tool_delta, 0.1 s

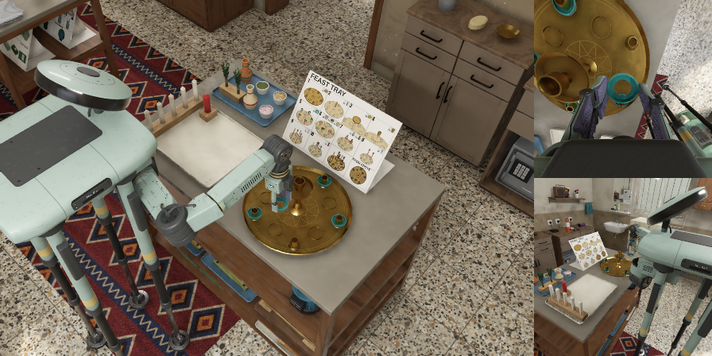R 51 1397 1038, 6 100 -3, -54 1 -84, 50. Base. Camera 2377, 0 78 63, 100 -1 0

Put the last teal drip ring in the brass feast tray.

R545515528500501500491 B500500500
